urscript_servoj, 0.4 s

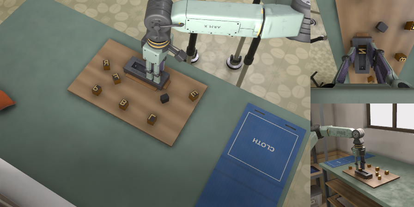R joints -27 111 84 113 68 87 -157, 591 -237 65, 0 0 -100, 94 -35 0, 36. Torso joints 564. Camera 1175 -147 926, -48 -8 -88, -18 98 1
servoj([-0.4734, 1.9391, 1.4602, 1.9797, 1.1878, 1.5213, -2.7348])
rq_move(179)
set_torso([0.564])

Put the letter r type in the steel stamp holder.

servoj([-0.4773, 1.9552, 1.4371, 1.9682, 1.1636, 1.5388, -2.7280])
